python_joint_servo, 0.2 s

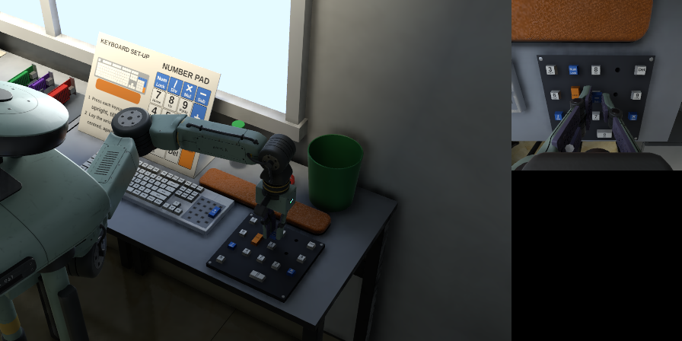R joints -33 95 83 106 -97 -95 -84, 679 -168 864, 1 0 -100, 18 -98 0, 15. Torso joints 618. Base. Camera -333 -977 2169, 57 50 -65, 66 -75 1
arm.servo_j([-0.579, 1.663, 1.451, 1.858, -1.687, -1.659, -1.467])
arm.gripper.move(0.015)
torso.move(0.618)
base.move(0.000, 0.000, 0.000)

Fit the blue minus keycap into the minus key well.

arm.servo_j([-0.704, 1.656, 1.440, 1.902, -1.692, -1.669, -1.388])
arm.gripper.move(0.012)
